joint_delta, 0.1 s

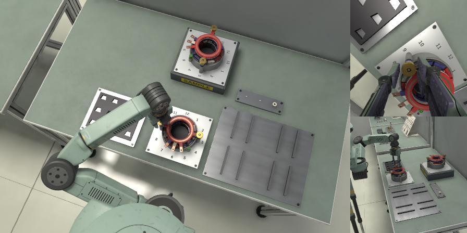R joints -91 111 65 124 59 98 -93, 545 129 116, 0 0 -100, 81 -59 0, 32. Torso joints 585. Base. Camera 246 -37 1193, 30 11 -95, 33 -94 0

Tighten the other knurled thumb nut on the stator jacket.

R496510504500495491237500 B500500500
